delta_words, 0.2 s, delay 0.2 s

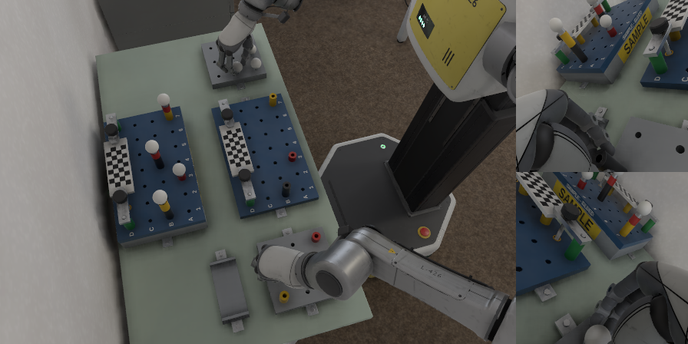R -60 897 801, 0 100 0, -77 0 -64, 24, tips 15 29 134, 26 69 136, 6 69 135, -11 44 66. L 40 884 221, 0 100 0, 94 0 -34, 13, tips 16 -37 134, 26 -67 136, 7 -65 135, -11 -44 67. Base. Camera 946, 0 89 46, 100 0 0

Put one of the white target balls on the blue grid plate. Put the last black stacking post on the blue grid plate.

R right 0 close 15t501507499i499497499m500498499r500500499 L up 26 away 8 tipaway 0 close 13t500495499i499504499m500503499r500499497 B500500500
